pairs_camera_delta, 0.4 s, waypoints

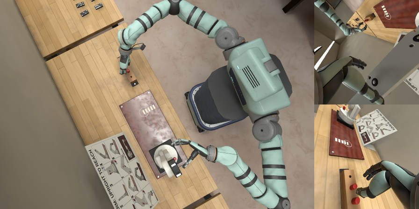R -163 -196 1189, 0 14 99, -37 92 -13, 33, tips 13 16 105, 18 62 106, 3 62 105. L 90 211 920, -88 47 -7, 48 87 -13, 81, tips 13 11 103, 18 -89 104, 3 -90 105. Base. Camera 2055, 0 -14 -99

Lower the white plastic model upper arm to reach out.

R: position x=+0 y=+8 z=+49 thumb thumb_x=+0 thumb_y=+0 thumb_z=+0 index index_x=+0 index_y=+0 index_z=+0 middle middle_x=+0 middle_y=+0 middle_z=+0 | L: position x=-32 y=+17 z=-3 rotation rx=+0.1 ry=+0.0 rz=+0.0 thumb thumb_x=+0 thumb_y=+0 thumb_z=+0 index index_x=+0 index_y=+0 index_z=+0 middle middle_x=+0 middle_y=+0 middle_z=+0 | base forward=+0 left=+0 turn_left=+0.0
